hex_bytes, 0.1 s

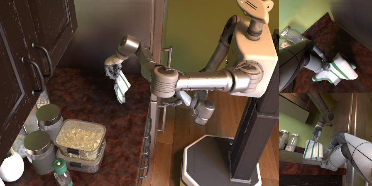R 135 1137 1164, -89 43 16, -33 -85 42, 15, tips 15 29 134, 16 73 136, 7 47 80, -11 43 71. L -120 1041 1243, 13 99 -2, 98 -13 -15, 0, tips 17 -44 134, 26 -56 136, 4 -54 135, -11 -51 131. Camera 2099, 1 69 73, 100 -1 0

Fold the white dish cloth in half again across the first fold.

800800800800800800DA38008008008008008008008008008008008007EE8BF791800800800FFF800800800800800800800800800800800800
